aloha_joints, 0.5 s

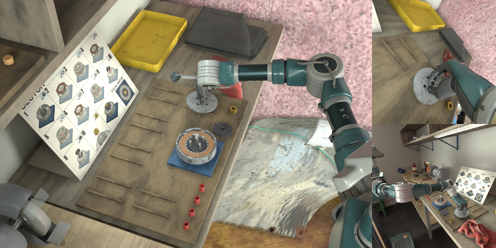R joints 110 66 -121 79 -118 76 -92, 573 -531 54, -1 0 -100, 35 -94 0, 14, tips 15 31 124, 24 59 125, 7 60 126, -10 40 58, -21 40 53. Torso joints 625. Base. Camera 246 503 1084, 24 -64 -73, -94 -35 0
[1.919, 1.155, -2.107, 1.386, -2.056, 1.321, -1.602, 0.15, 0.015, 0.031, 0.124, 0.024, 0.059, 0.125, 0.007, 0.060, 0.126, -0.010, 0.040, 0.058, -0.021, 0.040, 0.053, 0.625, 0.000, 0.000, 0.000]

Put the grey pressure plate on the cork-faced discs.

[1.942, 1.156, -2.095, 1.383, -2.049, 1.348, -1.628, 0.00, 0.016, 0.045, 0.120, 0.023, 0.053, 0.123, 0.006, 0.052, 0.122, -0.011, 0.043, 0.056, -0.021, 0.041, 0.051, 0.625, 0.000, 0.000, 0.000]
